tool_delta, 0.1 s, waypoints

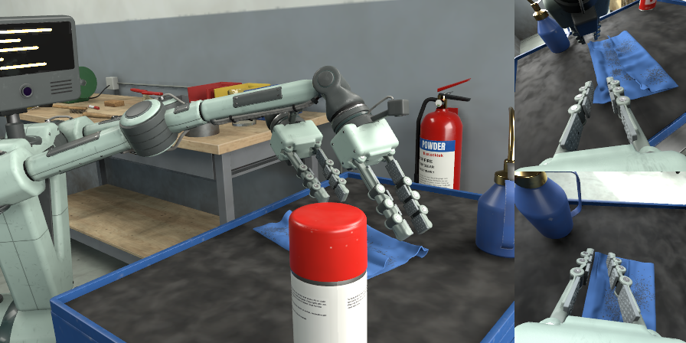R 200 286 704, 36 74 -57, -84 0 -54, 27. L 109 288 867, 36 51 -78, -91 0 -42, 27. Camera 331, -2 27 96, 100 6 0

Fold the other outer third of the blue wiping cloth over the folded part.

R497501504500500500495 L496499501500500500500
